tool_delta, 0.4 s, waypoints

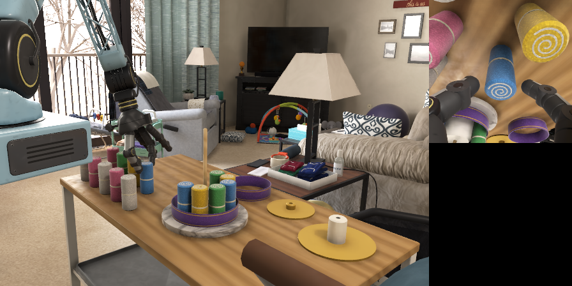R -221 372 1216, 26 96 -9, 34 0 94, 57, tips 0 -41 176, 30 124 158, 0 40 178, -30 124 157. Camera 473, 0 24 97, 100 -1 0

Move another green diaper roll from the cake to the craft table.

R471501441503499508501t500500500i500501499m500500500r500500500
